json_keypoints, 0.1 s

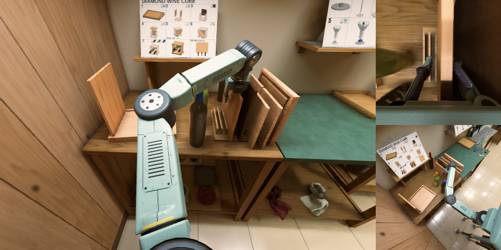R 839 -288 172, 41 -8 -91, -16 -99 2, 27. Base. Camera 241 -10 509, 78 -9 -63, -11 -99 0
{"arm": {"points": [789.2, -277.5, 280.9, 842.4, -264.6, 171.6, 835.1, -310.8, 172.5]}, "base": [0.0, 0.0, 0.000]}

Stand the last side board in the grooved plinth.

{"arm": {"points": [789.2, -277.4, 281.1, 840.2, -277.7, 172.1, 837.1, -297.5, 172.5]}}
